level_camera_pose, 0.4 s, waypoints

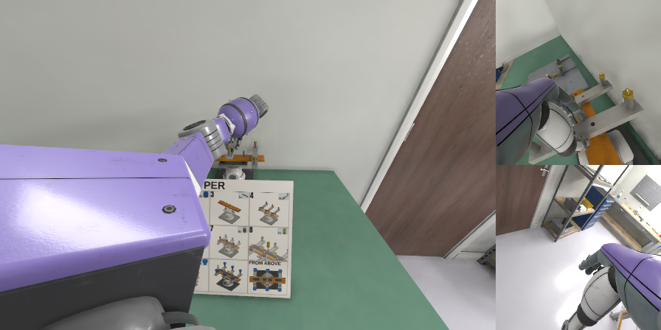R 460 40 -347, 0 100 0, 96 0 29, 96, tips 15 -12 123, 21 106 124, 4 106 125, -13 107 122. L -71 324 688, -1 98 19, 100 2 -5, 21, tips 14 -29 124, 24 -64 125, 6 -64 125, -10 -43 56. Base. Head 63 32. Camera 516, 0 52 85, 100 0 0
R615510163500600500596500529096t500500500i500500500m500500500r500500500 L482581422499598519600502495021t500500500i500500500m500500500r500500500 B500500500 E500500

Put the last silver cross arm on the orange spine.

L482585423498598519600502499006t503480494i498510496m500510496 E499500
